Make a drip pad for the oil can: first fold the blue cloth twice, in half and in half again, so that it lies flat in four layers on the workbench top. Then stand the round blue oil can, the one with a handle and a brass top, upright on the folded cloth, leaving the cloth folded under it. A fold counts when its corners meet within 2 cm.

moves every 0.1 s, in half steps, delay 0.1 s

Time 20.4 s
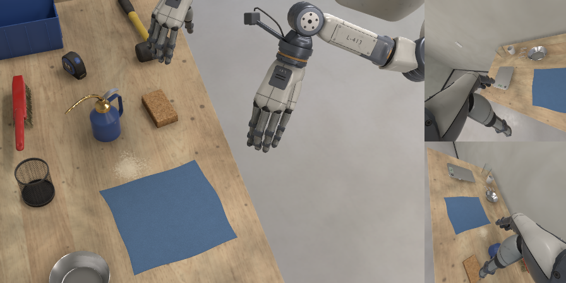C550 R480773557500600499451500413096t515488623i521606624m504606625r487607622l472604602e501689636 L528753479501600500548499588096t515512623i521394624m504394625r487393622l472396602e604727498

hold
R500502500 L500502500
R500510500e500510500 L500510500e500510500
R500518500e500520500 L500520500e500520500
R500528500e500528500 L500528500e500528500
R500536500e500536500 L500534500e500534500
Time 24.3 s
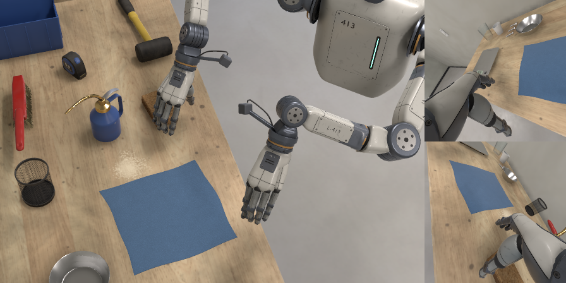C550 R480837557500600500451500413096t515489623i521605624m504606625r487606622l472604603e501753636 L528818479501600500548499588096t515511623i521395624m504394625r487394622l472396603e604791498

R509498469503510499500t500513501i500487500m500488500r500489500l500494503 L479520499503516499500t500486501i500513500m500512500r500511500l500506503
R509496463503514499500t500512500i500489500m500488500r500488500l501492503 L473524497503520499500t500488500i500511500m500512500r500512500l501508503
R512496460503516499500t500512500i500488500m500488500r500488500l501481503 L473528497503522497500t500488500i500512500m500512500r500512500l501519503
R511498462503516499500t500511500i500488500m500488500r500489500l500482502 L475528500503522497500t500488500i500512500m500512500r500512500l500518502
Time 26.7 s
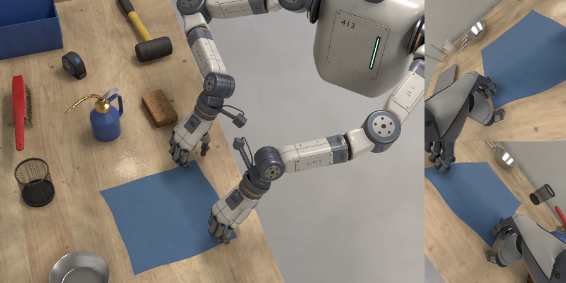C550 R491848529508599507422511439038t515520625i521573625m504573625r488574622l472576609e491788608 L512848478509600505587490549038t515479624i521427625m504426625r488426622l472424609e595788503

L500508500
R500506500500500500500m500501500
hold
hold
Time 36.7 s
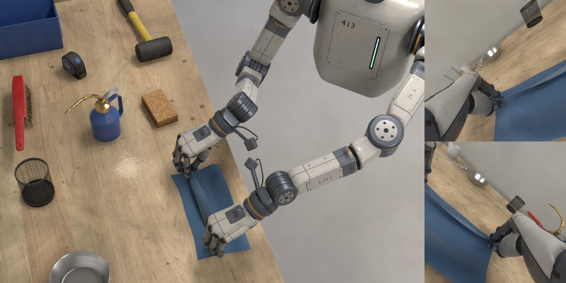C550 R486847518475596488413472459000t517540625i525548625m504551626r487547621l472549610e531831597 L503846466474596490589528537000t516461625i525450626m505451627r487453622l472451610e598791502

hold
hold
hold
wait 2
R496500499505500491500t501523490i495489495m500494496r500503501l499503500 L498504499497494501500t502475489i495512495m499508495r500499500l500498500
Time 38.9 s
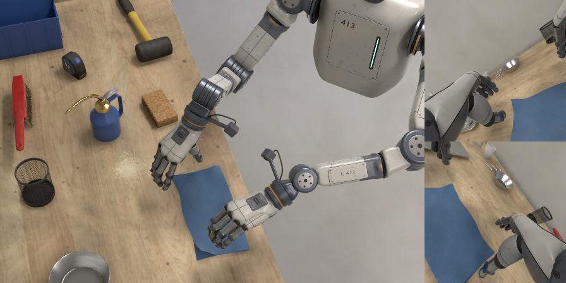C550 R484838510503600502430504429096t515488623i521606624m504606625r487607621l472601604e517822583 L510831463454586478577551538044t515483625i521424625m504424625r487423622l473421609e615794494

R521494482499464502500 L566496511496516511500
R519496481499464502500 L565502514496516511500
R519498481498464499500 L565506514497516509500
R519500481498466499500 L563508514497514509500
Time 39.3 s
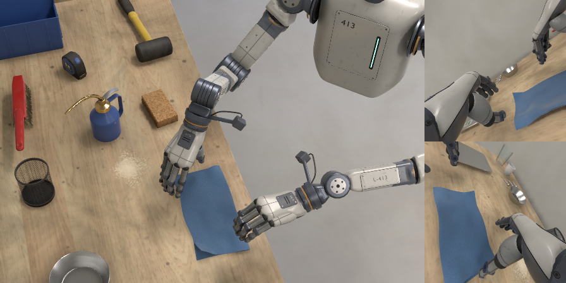C550 R489837506502600502455503411096t515488623i521606624m504606625r487607621l472601604e515821583 L525830466443580482576560526044t515483625i521424625m504424625r487423622l473421609e637796492

R521502482500464500500 L564512516496514511500
R521504482500464500500 L562514517496514511500
R519504481500464500500 L560516517497514509500
R519506481500464500500 L549514513497512508500
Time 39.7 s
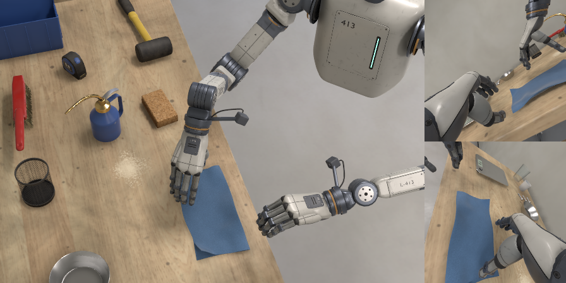C550 R493837502502600502477502403096t515488623i521606624m504606625r487607621l472601604e513819582 L537832470436575485573566518044t515483625i521424625m504424625r487423622l473421609e648799494

R521508482499464502500 L533510507498508506500
R519508481497464501500 L515504505
R519508481500464500500
R519510481500464500500
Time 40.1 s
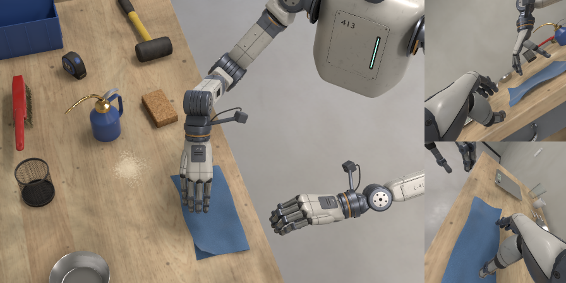C550 R498839498500600501504501400096t515488623i521606624m504606625r487607621l472601604e512818580 L543834471433573487572568513044t515483625i521424625m504424625r487423622l473421609e655799497

R519510483500464500500
R517508487498472499500
R512506489498480499500
R507504492500488500500
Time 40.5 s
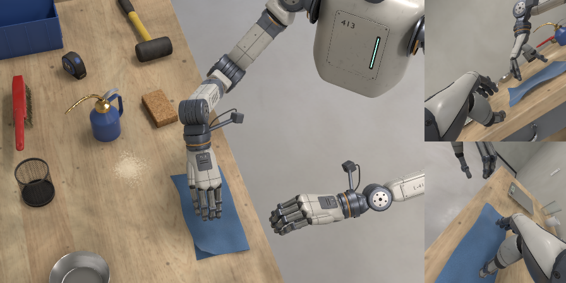C550 R502840495500600500528500404096t515488623i521606624m504606625r487607621l472601604e511815576 L543834471433573487572568514044t515483625i521424625m504424625r487423622l473421609e655799497

hold
hold
R499500502
hold
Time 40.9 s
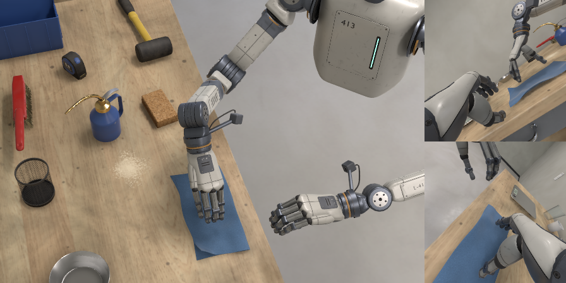C550 R502841494500600500531500405096t515488623i521606624m504607625r487607621l472601604e511815575 L543834471433573487572568514044t515483625i521424625m504424625r487423622l473421609e655799497

R500512500
R500524500498500499500
R500536500
R500538500
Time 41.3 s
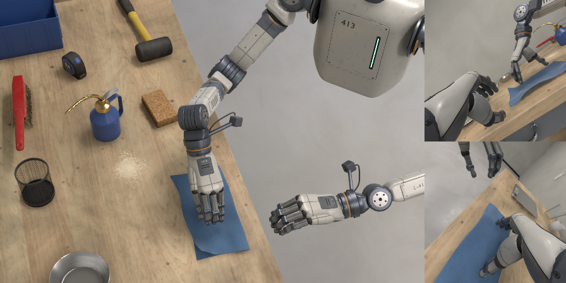C550 R502845494501600499531499405096t515488623i521606624m504607625r487607621l472601604e512816576 L543834471433573487572568514044t515483625i521424625m504424625r487423622l473421609e655799497

R500532500
R500522500
R500512500
hold
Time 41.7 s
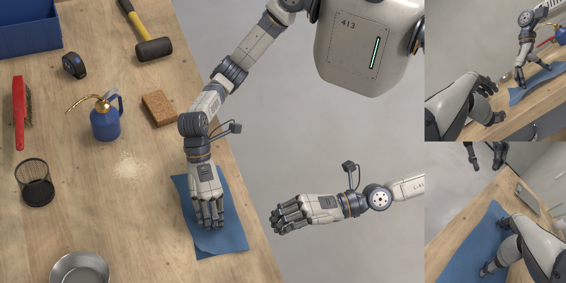C550 R502850494500600498531498405096t515488623i521606624m504606625r487607621l472601604e513817577 L543834471433573487572568514044t515483625i521424625m504424625r487423622l473421609e655799497

hold
R499508502500508500500
R499508502500518500500
R497508501501528498500
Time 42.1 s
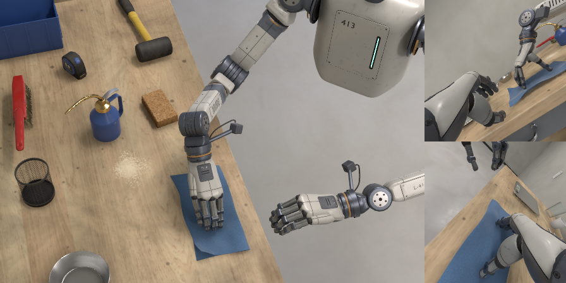C550 R502850494500600498525498403096t513487623i521606624m504607625r487607621l472601604e514819578 L543834471433573487572568514044t515483625i521424625m504424625r487423622l473421609e655799497

R497508501501534498500
R497506503500536500500
R497506503500538500500t503502501m500499501
R497506503498538499500t504502501
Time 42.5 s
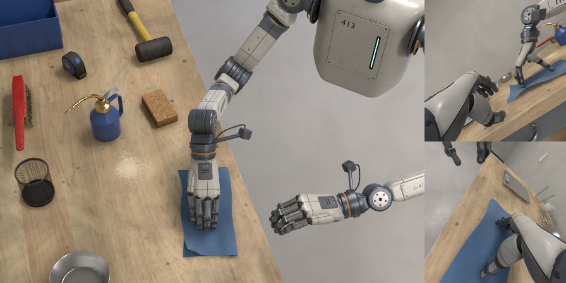C550 R501850494500600498504498400096t513487622i521606624m504607625r487607621l472601604e516821580 L543834471433573487572568514044t515483625i521424625m504424625r487423622l473421609e655799497

R496506501498538499500 L500502500
R496506501499538497500t505502501 L500506506
R497506501499540497500 L500510513501502503500
R497506501498540499500t505503501 L498516523500506506500
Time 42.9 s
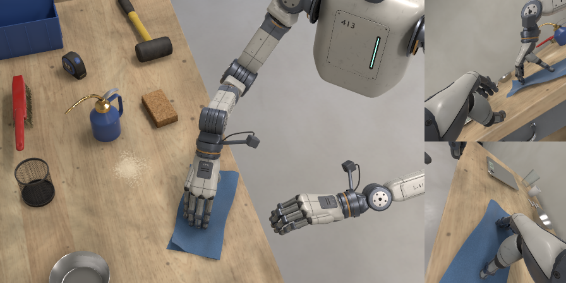C550 R500850494500600498472498404096t514487623i521606624m504606626r487607621l472601604e521824580 L543835473432573488571569513044t515483625i521424625m504424625r487423622l473421609e655801497

R497506501500538500500m499500500 L500522530498506506500
R497504501498538499500 L499522532498506506500
R497504501498540499500t504504502 L499522532500506506500
R499504502498538499500 L499522532500506506500
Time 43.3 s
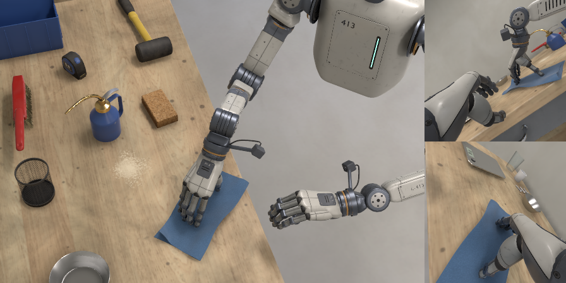C550 R499850494500600499450499413096t515487623i521606624m504606626r487607621l472601604e525826578 L543839479429570490569572510044t515483625i521424625m504424625r487423622l473421609e656805500

R502504501497538501500e508502494 L501524534500506506500
R501504503497538501500e497498497 L501524532500506506500
R501506503498538499500e498496493 L499522532499506508500
R504506501498540499500 L499522534499506508500
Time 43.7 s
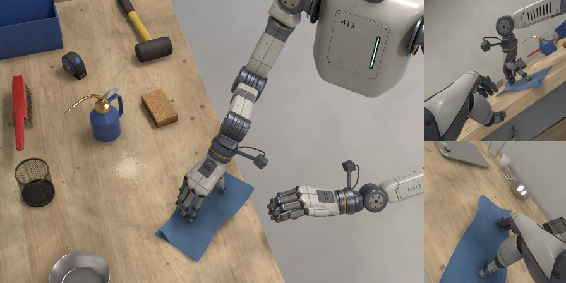C550 R499850495499600499429499430096t516488623i521606624m503606626r487607621l472601604e527826576 L543843486425566493566575507044t515483625i521424625m504424625r487423622l473421609e656811505

R506506502497540501500e509498486 L499522534500506506500
R508506503497538501500t503502501e500496487 L498520529501504504500
R507506505499536502500e496492486 L499520527498504506500
R508506503500530500500e494492487 L500516519499504504500
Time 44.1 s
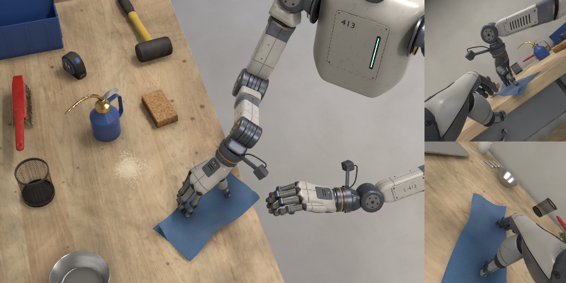C550 R500850496499600499412499453096t515488623i521606624m504606626r487607621l472601604e528825573 L543848493422562496562578504044t515483625i521424625m504424625r487423622l473421609e656815510

R506506502500524500500e491492490 L500510513499504502500
R501506503499514502500
R502506501499506502500t503501500m501500499 L499502502
R502506501
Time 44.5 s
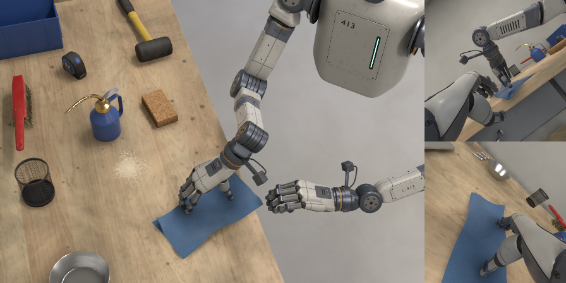C550 R501850496499600499406499465096t516488623i521606624m504606626r487607621l472601604e526823570 L543849496421561497561579502044t515483625i521424625m504424625r487423622l473421609e655817511

hold
Rt502501501
hold
R500508500500500500500t501501501
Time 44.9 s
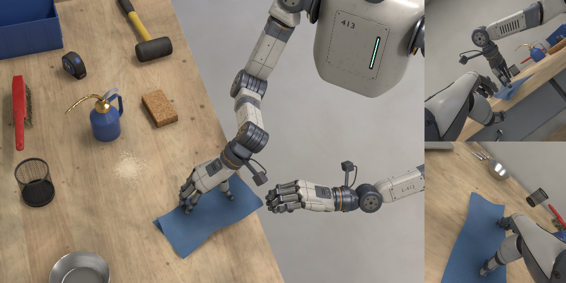C550 R501850496499600499406499466096t516488623i521606624m504606625r487607621l472601604e526823570 L543849496421561497561579502044t515483625i521424625m504424625r487423622l473421609e655817511

R499510502501502498500t501501500
R500510506501512498500e494496500
R500510511500524500500m499500501e490492499
R498508516499530502500
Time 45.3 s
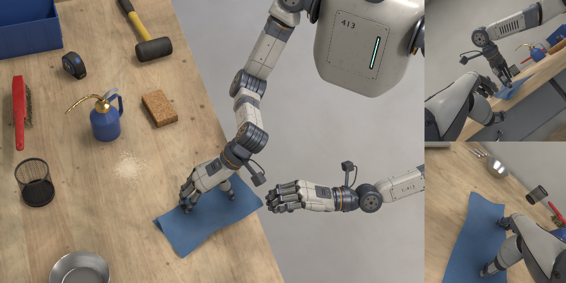C550 R501850497500600499404500473096t515488623i521606624m505608625r487607621l472601604e525822570 L543849496421561497561579502044t515483625i521424625m504424625r487423622l473421609e655817511

R500508519500534500500
R502508518500534500500m499498501
R503508516500530500500
R503510510501518498500
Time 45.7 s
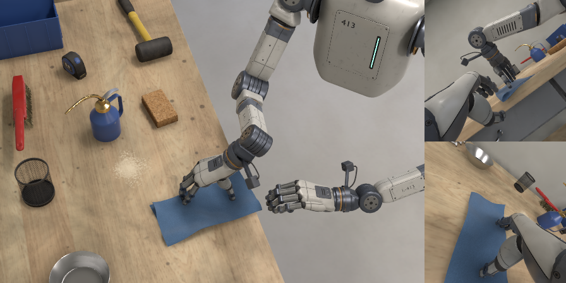C550 R501850500500600499400500496096t515488623i521606624m504608625r487607621l472602604e528822568 L543849496421561497561579502044t515483625i521424625m504424625r487423622l473421609e655817511

Rm499497500
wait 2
Rt501501500m498497501
hold
Rt501502500
Rt501502500
Rt501503501m499496501
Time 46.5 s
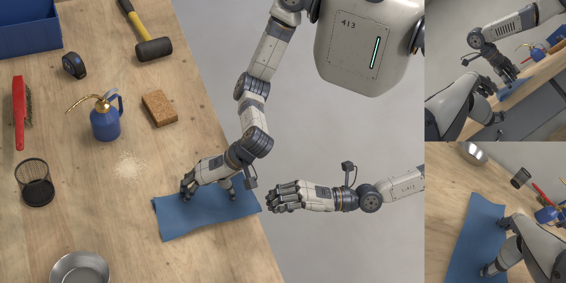C550 R501850500500600499400500498096t516489623i521606624m504607625r487607621l472602604e528822567 L543849496421561497561579502044t515483625i521424625m504424625r487423622l473421609e655817511

hold
Rt501503501
hold
Rm500496501
hold
Rt500503500
hold
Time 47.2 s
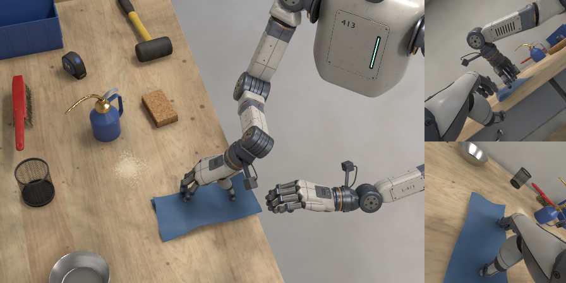C550 R501850500500600499400500498096t516489623i521606624m504607625r487607621l472602603e528822567 L543849496421561497561579502044t515483625i521424625m504424625r487423622l473421609e655817511

Rm500495501
Rt500502501
Rt500502501
Rl500502499
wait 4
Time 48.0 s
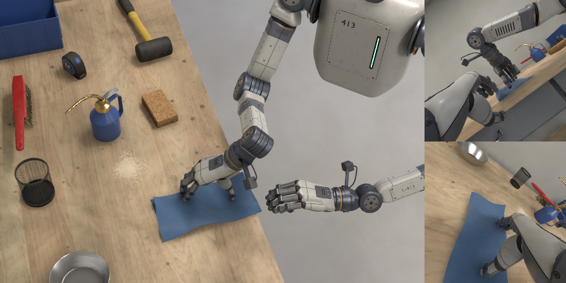C550 R501850500500600499400500498096t516491623i521606624m504607625r487607621l472604602e528822567 L543849496421561497561579502044t515483625i521424625m504424625r487423622l473421609e655817511

hold
Rt499502500
hold
hold
hold
Rm500495502
hold
hold
R501510503m500495501
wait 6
Rm500495500
hold
R502510507501504498500
R504510512501510498500m500497501
R507510517501512498500
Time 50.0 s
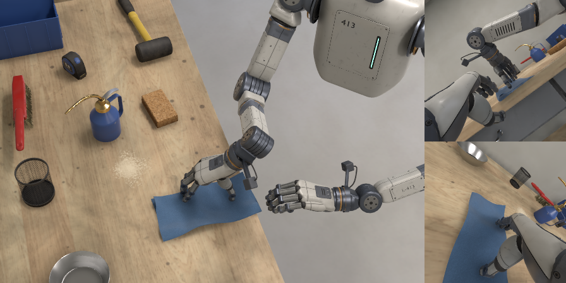C550 R501850501499600499400499500096t516491623i521606624m505605625r487607621l472604602e528822567 L543849496421561497561579502044t515483625i521424625m504424625r487423622l473421609e655817511

R509510518503512499500t498501500m499498501
R505506515503510499500
R503498510m499498501
R488480504500500494500
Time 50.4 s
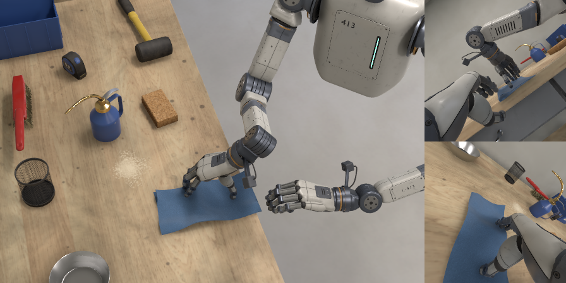C550 R502850504499600500400499508096t515492623i521606624m504605625r487607621l472604602e529823567 L543849496421561497561579502044t515483625i521424625m504424625r487423622l473421609e655817511

R464456500498494487500t499499501
R441452500500490483500t500497501m500502500
R426470506502488482500t501497500m500503499
R426496510501490485500t501498500 L500500500
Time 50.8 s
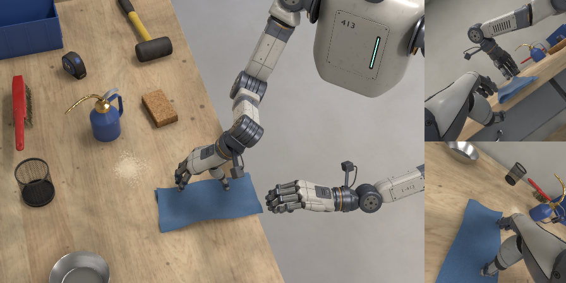C550 R494842504510600500400510502096t514489623i521606624m504604626r487607621l472604602e522818566 L543849496421561497561579502044t515483625i521424625m504424625r487423622l473421609e655817511

R444520510
R466528507
R484524503
R494512500
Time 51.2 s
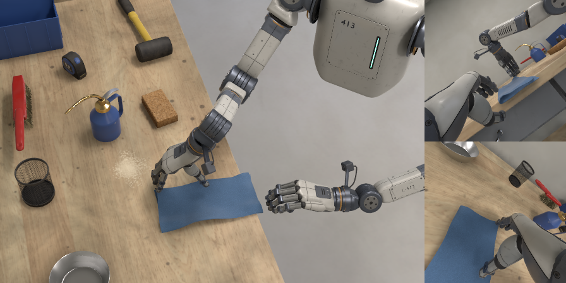C550 R484845506515599500401515499096t515488623i521606624m504606625r487607621l472604602e519817568 L543849496421561497561579502044t515483625i521424625m504424625r487423622l473421609e655817511

R498502499
R507482505500496506500e493500508
R519458511499490515500e490502516
R521458512499490515500
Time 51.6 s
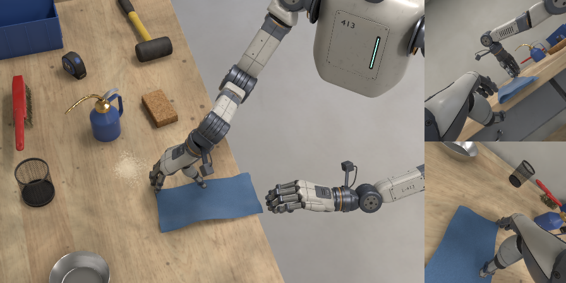C550 R483845506513599500401513498096t515488623i521606624m504606625r487607621l472604602e519818569 L543849496421561497561579502044t515483625i521424625m504424625r487423622l473421609e655817511

R511478506
hold
R501500498
hold
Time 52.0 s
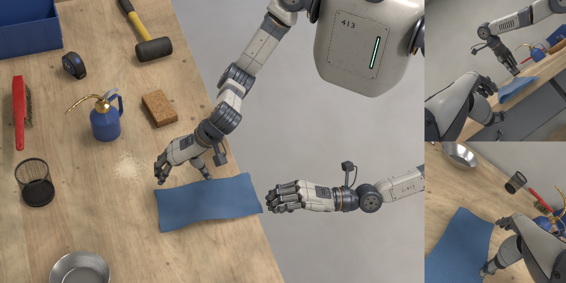C550 R485840507506600500400506494096t515488623i521606624m504606625r487607621l472604602e518818571 L543849496421561497561579502044t515483625i521424625m504424625r487423622l473421609e655817511

hold
R514496507497492508500t500510501i500495501m500494500r500494500l500496502
R532492518492486516500t500516501i500488501m500488500r500488500l500491505
R545490524488482521500t500514501i500486501m500488500r500488500l500493504
